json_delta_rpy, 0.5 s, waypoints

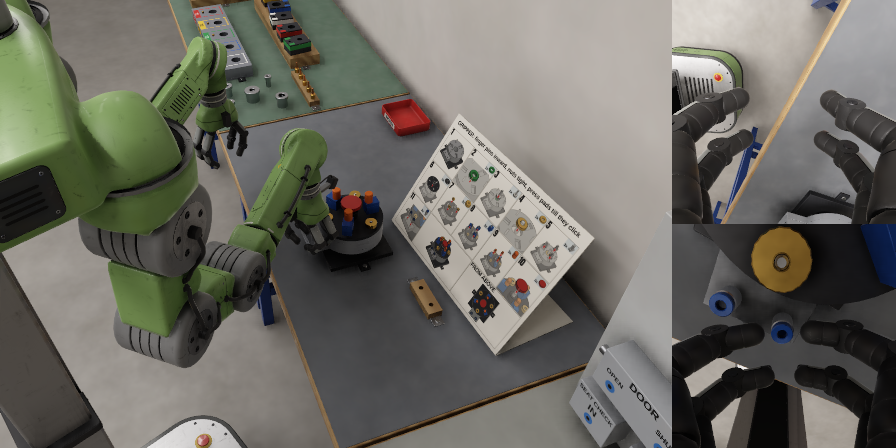R 465 18 66, 0 0 -100, 16 -99 0, 23, tips 18 -20 131, 18 19 131, -18 15 131, -18 -15 131. L 460 335 124, 0 0 -100, 100 7 0, 52, tips 19 34 146, 18 -34 147, -18 -33 146, -18 34 147. Base. Camera -74 -721 1012, 46 55 -70, 76 -65 -1

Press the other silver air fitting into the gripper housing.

{"right": {"position": {"x": -0.2, "y": 0.0, "z": 8.2}, "grip": 0.18, "thumb": {"thumb_x": 1.0, "thumb_y": 1.0, "thumb_z": 0.0}, "index": {"index_x": 0.0, "index_y": 0.3, "index_z": -1.1}, "middle": {"middle_x": 0.0, "middle_y": 4.1, "middle_z": 0.2}, "ring": {"ring_x": 0.0, "ring_y": -3.7, "ring_z": 0.2}}, "left": {"position": {"x": -0.2, "y": 0.0, "z": 0.1}, "grip": 0.42, "index": {"index_x": 0.0, "index_y": -0.1, "index_z": -0.2}, "middle": {"middle_x": 0.0, "middle_y": 0.2, "middle_z": 0.0}, "ring": {"ring_x": 0.0, "ring_y": -0.2, "ring_z": -0.1}}, "base": {"forward": -0.1, "left": 0.0, "turn_left": 0.0}}
